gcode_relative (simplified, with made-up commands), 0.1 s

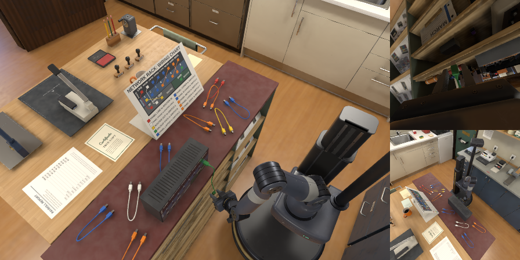R 235 -383 669, -27 -73 -63, 93 -38 3, 32. Base. Camera 738 -172 2005, -48 -32 -82, -57 82 0

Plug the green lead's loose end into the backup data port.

G91 G1 X-0.3 Y0.5 Z0.6 A0.0 B0.1 C-0.2 S0.4
